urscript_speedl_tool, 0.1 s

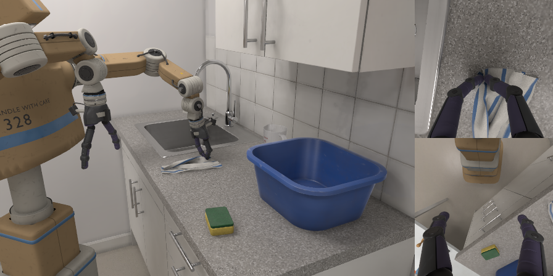R -307 370 910, 0 100 0, 35 0 93, 126, tips 0 -74 146, 0 74 147. L -16 549 1317, 20 97 15, 63 -1 -78, 0, tips 0 8 148, 0 -8 148. Camera 567, 0 34 94, 100 1 0

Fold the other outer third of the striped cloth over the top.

speedl(in_tool([0.000, 0.000, 0.000, 0.00, 0.00, 0.00]), a=5) # right
rq_move(0) # right
set_thumb([0.000, 0.000, 0.000]) # right
set_index([0.000, 0.000, 0.000]) # right
speedl(in_tool([0.000, 0.000, 0.000, 0.00, 0.00, 0.00]), a=5) # left
rq_move(255) # left
set_thumb([0.000, -0.152, -0.112]) # left
set_index([0.000, 0.205, -0.177]) # left
